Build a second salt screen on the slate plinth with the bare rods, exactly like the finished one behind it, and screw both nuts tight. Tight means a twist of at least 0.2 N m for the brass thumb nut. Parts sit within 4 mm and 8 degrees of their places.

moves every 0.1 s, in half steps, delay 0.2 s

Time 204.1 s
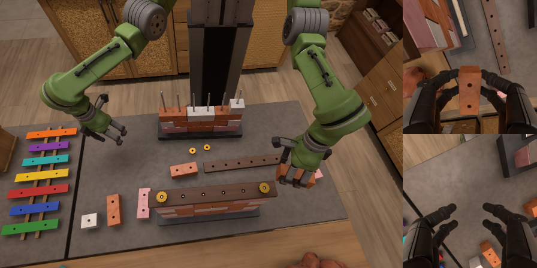C562 R426667340514599503595487472048t518468647i518532646m482533647r482468647e463596400 L566639303495599484522517596033t518524646i518475646m482475646r482525646e573590390

L451422560495492504500
L441438570499490502500e486490544
Re500500500 L431452575501490503500e486506540
Re500496500 L427468579504492502500e487510538
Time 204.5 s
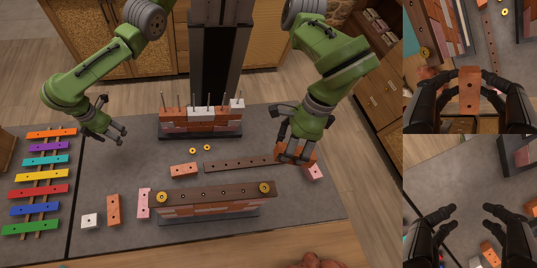C562 R426667340514599503595487472048t518468647i518532646m482533647r482468647e463596400 L557622313493597478515523596033t518524646i518475646m482475646r482525646e571586400

L426478581506492501500e489502535
Re499496497 L426488581509492500500e489502530
Re502508501 L428494582512490499500e491498527
L428496582513490498500e492490523
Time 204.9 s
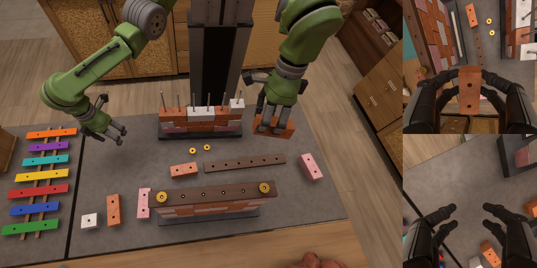C562 R426667340514599503595487472048t518468647i518532646m482533647r482468647e462596400 L542615330494598479508521597033t518524646i518475646m482475646r482525646e569588409

L427494584513490498500e491486518
L427498584515492497500e485488510
Re500500500 L428504582515492497500e486484506
L430514569515492497500e479488498
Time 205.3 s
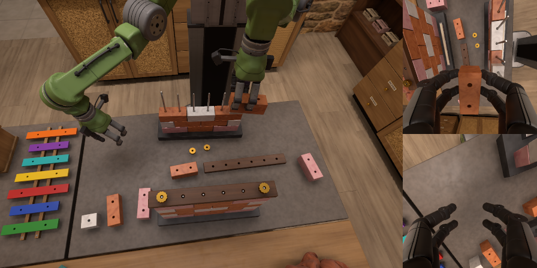C562 R426667340514599503595487472048t518468647i518532646m482533647r482468647e462596400 L526615347497599487501513599033t518524646i518475646m482475646r482525646e567586413

L435524556515492497500
L455530535513494498500
L475528518508496497500
L491518509
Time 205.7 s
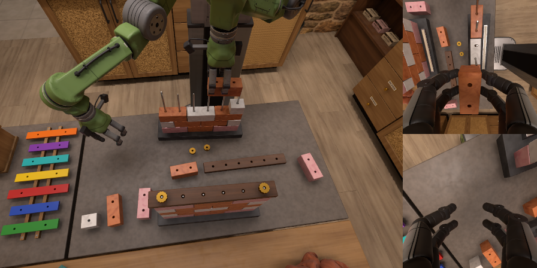C562 R426667340514599503595487472048t518468647i518532646m482533647r482468647e463596400 L512619361500600497496503600033t518524646i518475646m482475646r482525646e563585412

hold
L503498504
hold
hold
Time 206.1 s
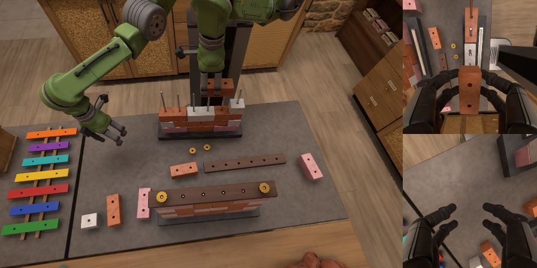C562 R426667340514599503595487472048t518468647i518532646m482533647r482468647e463596400 L510622362501600499495501600033t518524646i518475646m482475646r482525646e562586412

L504498502503498499500
hold
L504498502
L504502505
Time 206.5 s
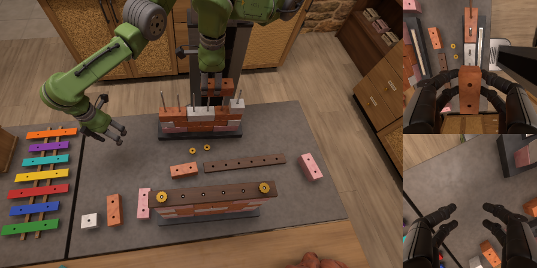C562 R426667340514599503595487472048t518468647i518532646m482533647r482468647e463596400 L510623362501600501494499600033t518524646i518475646m482475646r482525646e562585412

L504510505
L503516504
L502510501
hold
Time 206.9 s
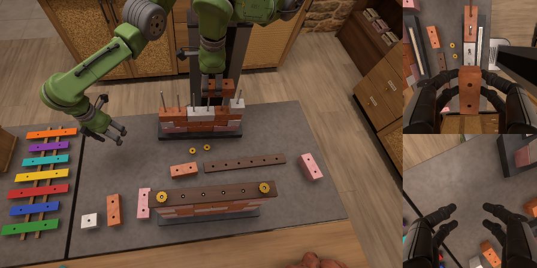C562 R426667340514599503595487472048t518468647i518532646m482533647r482468647e463596400 L510624362501600501494499600033t518524646i518475646m482475646r482525646e562587412

hold
hold
L503510504
L503524504
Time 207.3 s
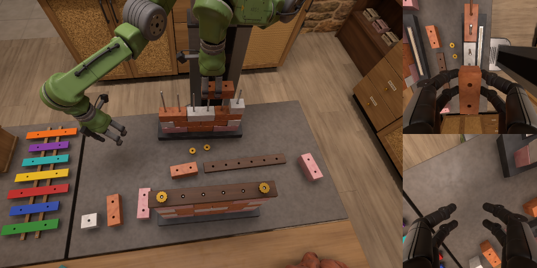C562 R426667340514599503595487472048t518468647i518532646m482533647r482468647e463596400 L510626362501600501494499600033t518524646i518475646m482475646r482525646e562587412

L503546504e504522505
L504564505e509522509
L505570503
L505564503
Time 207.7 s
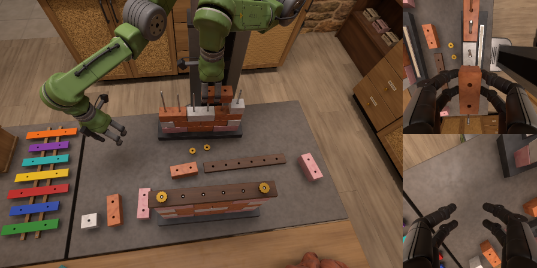C562 R426668340515599503595487472048t518468647i518532646m482533647r482468647e463597400 L510635362502600501494499600033t518524646i518475646m482475646r482524646e564592413

L503550504500500500500
L503534504
L500520504
L500510504
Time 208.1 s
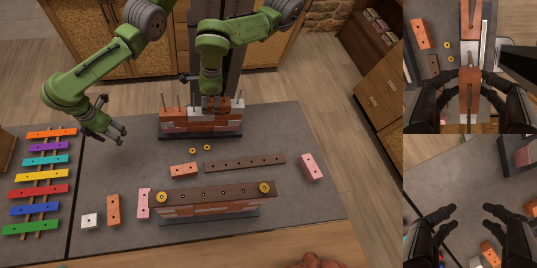C562 R426667340514599503595487472048t518468647i518532646m482533647r482468647e463597400 L511647362502600501494499600033t518524646i518475646m482475646r482524646e564597414

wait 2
L503502504t500486496i500521493m500522493r500479493
L503502504500500500500t500501500i500501500m500501500r500499500
Li500499500m500499500r500501500
Lt500501500i500499500m500499500r500501500
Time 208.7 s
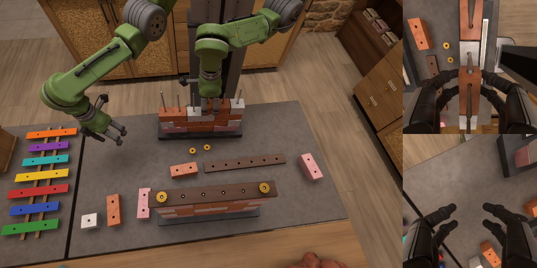C562 R426667340514599503595487472048t518468647i518532646m482533647r482468647e463597400 L510648362502600500494500600035t518525646i518474646m482474646r482525646e565598414

Lt500501500i500499500m500499500r500501500
Lt500503500i500499500m500499500r500502500
Lt500506500i500495500m500495500r500505500
Li500495500m500495500
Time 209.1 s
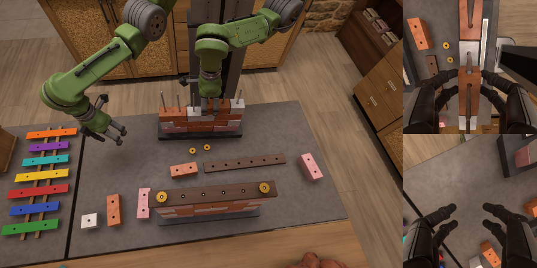C562 R426667340514599503595487472048t518468647i518532646m482533647r482468647e463597400 L511648362502600501494499600040t518527646i518472646m482472646r482527646e565598414

Li500497500r500504500
Lm500499500
hold
hold
hold
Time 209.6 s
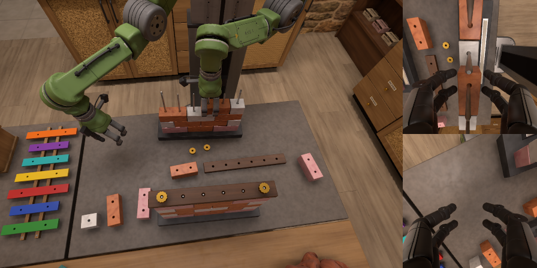C562 R426667340514599503595487472048t518468647i518532646m482533647r482468647e463597400 L511648362502600501494499600049t518532646i518468646m482467646r482532646e565598414

L501482503
L502462501
L507442499498502499500
L514426494496506500500
L526412489493510501500
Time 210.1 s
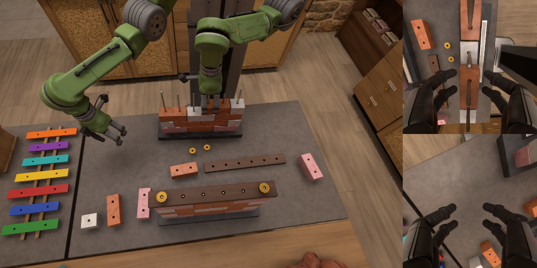C562 R426667340515599503595487472048t518468647i518532646m482533647r482468647e463597400 L511641362502600500495500600049t518533646i518468646m482467646r482532646e564594414

L538408484493514501500
L557422478492516498500e516472504
L576446472492516498500e520488508
L589470468492516498500
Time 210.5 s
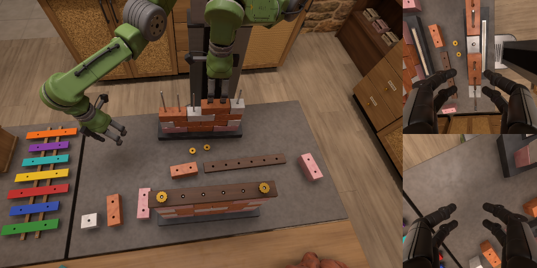C562 R426667340515599503595487472048t518468647i518532646m482533647r482468647e463597400 L519623358501600494504506600049t518533646i518468646m482467646r482532646e567587415

L599492466493516496500
L604506466493516496500
L605516467496516495500
Re500498500 L604522466496516495500e512524511
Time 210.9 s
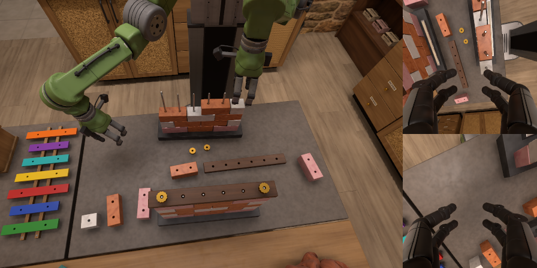C562 R426667340515599503595487472048t518468647i518532646m482533647r482468647e462597400 L538620350500599489516511598049t518533646i518468646m482467646r482532646e572590418

L603526468496516495500
Re500498500 L602528470496516495500e509522505
L599528471496516495500
L598528472497516494500
